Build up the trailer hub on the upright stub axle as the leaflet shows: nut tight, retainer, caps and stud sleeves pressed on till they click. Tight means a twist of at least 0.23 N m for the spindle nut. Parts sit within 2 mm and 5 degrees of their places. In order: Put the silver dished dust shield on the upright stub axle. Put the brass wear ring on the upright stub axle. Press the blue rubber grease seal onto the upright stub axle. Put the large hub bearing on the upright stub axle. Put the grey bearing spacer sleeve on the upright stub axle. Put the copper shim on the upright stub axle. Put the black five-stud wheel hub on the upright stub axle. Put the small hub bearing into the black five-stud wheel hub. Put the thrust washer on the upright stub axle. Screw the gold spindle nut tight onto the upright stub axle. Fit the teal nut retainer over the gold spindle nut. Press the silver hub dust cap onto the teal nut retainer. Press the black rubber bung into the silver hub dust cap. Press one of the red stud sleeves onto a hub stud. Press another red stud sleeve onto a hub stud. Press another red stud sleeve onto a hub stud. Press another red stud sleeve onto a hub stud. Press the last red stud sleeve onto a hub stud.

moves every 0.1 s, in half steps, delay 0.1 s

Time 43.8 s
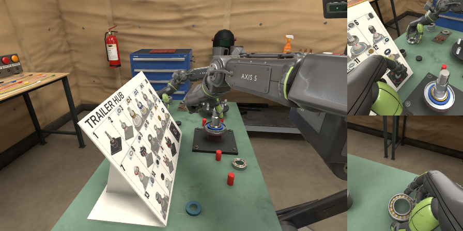C526 R478603472492588453401499515035t515512624i515581625m506543574r490540566l479539560e582557505 L528568393528590535574503433078t515498625i523407626m506404625r490460566l478461559e559518287

Rt500504500i500500501 L536524475489528515500t500489500i500507499m500512500e511502487
Rt500502500i500497500 L536526475489528515500i500510500m500512500e511500489
Rt501506500i501492500m500500498r500500498l500500498 L536524477489528517500t500494500i501500500m500500499e511502487
Rt500510499i501487498m500500497r500500497 L536524477489528517500t500491500i501500500m500500499r500500499l501500499e511502487
R502496498m500500497l501500497 L536526475489528517500t500501500i500500499m500501500r499500500l501500501e513498489
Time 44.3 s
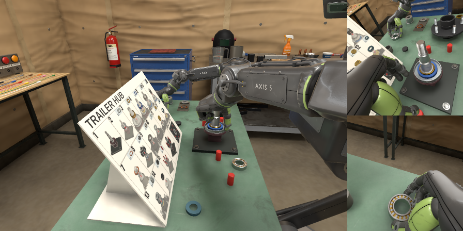C526 R478603472492588453401499515033t515513624i515579625m506543573r490540564l479539558e582557505 L537575386520596519553506415057t515486624i524412626m506414625r490460566l478461559e562518283

R504482496t500513499i501488499m500500497r500500497 L538524475489528515500t500499500i500505500m500505501r500500499l501500500e511500489
R507464493t501513499m500500497r500500497l501501497 L538524475489528515500t500503500i500502500m500502501r500500501l500500501
R522448480500498502500m500500497r500500497 L538526475489528517500t500499500i500501500
R539438460500494500500i501488498m500500497r500500497l500500498 L538526475489528517500t500502500i500503500m500501500
R553434447500492500500m500500497r500500497l500500498 L538526477489530515500
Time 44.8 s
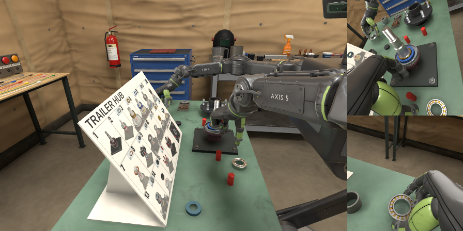C526 R483593467492588453401498513033t515513624i515578626m506544568r491540560l479540554e586552508 L546583378508600506527504404054t515486625i524417625m506417626r490460566l479461560e566520280

R561436438498492500500 L536528477489528515500
R564440434498492498500m500500497r500501498l500501498 L526532482493520511500m500501500e506494499
R566440434500490498500e521468512 L517532488497510506500e502492504
R566440434500490500500e519468508 L509522493e498498502
R564440434500490500500m500501498r499501499l500501499e512472505
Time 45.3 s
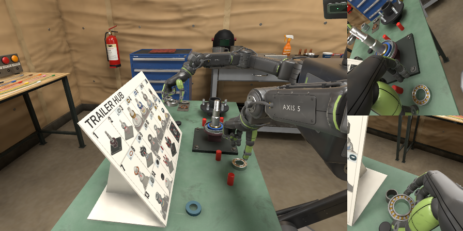C526 R500577449496588452400498505033t515513624i515578625m506544564r491541557l479540552e593544512 L552591374500600500512500401053t515487625i524419625m506419626r490460566l479461560e567520279

R564440434500490498500
R564438434500490498500
R566440434500490500500m500501500r500501499
R566444432498490500500
R568452430498490498500
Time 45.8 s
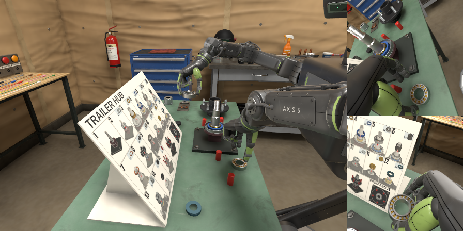C526 R518561431500588452400498497033t515513624i515578625m506545563r490542556l478541551e594537512 L552591374500600500512500401053t515487625i524419625m506419626r490460566l479461560e566520279

R572462427500490498500e493466489
R570476429500492500500
R566488434500492500500
R551498447500494500500
R535504465500496500500
